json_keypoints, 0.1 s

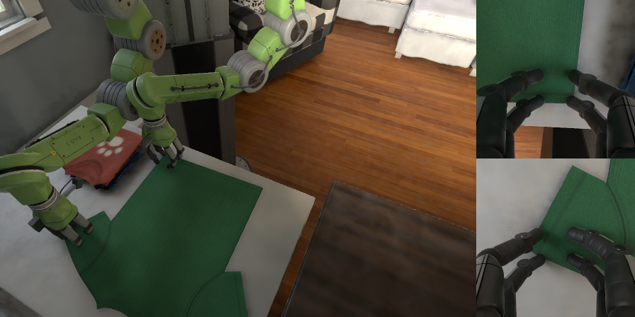R 359 -430 776, 0 0 -100, 68 73 0, 26, tips 18 -21 146, 18 21 147, -18 21 147, -18 -21 147. L 189 -166 780, 0 0 -100, -67 -74 0, 27, tips 18 22 147, 18 -22 147, -18 -22 147, -18 22 147. Base. Camera 828 -143 1490, -61 20 -76, 31 95 0
{"right": {"points": [359.7, -430.1, 896.2, 343.8, -447.3, 776.3, 375.1, -413.6, 776.2], "thumb": [18.4, -20.9, 146.3], "index": [18.4, 21.1, 146.5], "middle": [-18.4, 21.1, 146.6], "ring": [-18.4, -21.5, 146.7]}, "left": {"points": [188.6, -166.2, 899.5, 172.9, -183.6, 779.5, 204.7, -148.7, 779.6], "thumb": [18.4, 21.6, 146.7], "index": [18.4, -21.6, 146.5], "middle": [-18.4, -21.6, 146.5], "ring": [-18.4, 21.6, 146.5]}, "base": [0.0, 0.0, 0.000]}

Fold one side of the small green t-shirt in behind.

{"right": {"points": [359.7, -430.2, 893.9, 343.1, -447.7, 774.0, 375.3, -413.0, 773.9], "thumb": [18.4, -21.1, 146.4], "index": [18.4, 21.4, 146.8], "middle": [-18.4, 21.4, 146.8], "ring": [-18.4, -21.8, 146.7]}, "left": {"points": [189.1, -167.2, 896.6, 173.3, -184.6, 776.6, 205.2, -149.7, 776.6], "thumb": [18.4, 21.9, 146.8], "index": [18.4, -21.5, 147.1], "middle": [-18.4, -21.5, 147.1], "ring": [-18.4, 21.5, 147.1]}}
